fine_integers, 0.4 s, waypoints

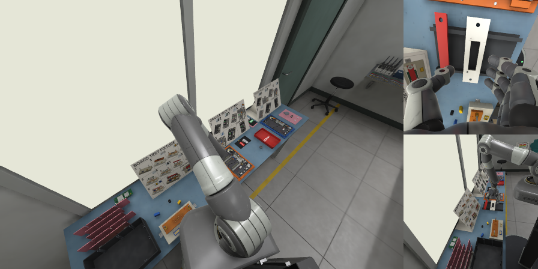R 435 -79 98, 3 2 -100, -90 -44 -4, 72, tips 0 -49 176, 30 46 178, 0 47 178, -30 46 178. Base. Camera 15 133 1060, 62 -19 -76, -29 -96 0
43513,-7950,9836,-26411,16379,-300,7246,0,-4922,17590,3034,4618,17814,0,4654,17801,-3034,4633,17807,0,0,0

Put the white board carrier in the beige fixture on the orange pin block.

43681,-9464,8636,-26107,17456,-26,7156,0,-4905,17579,3034,4487,17814,0,4684,17805,-3034,4476,17810,-45,0,1
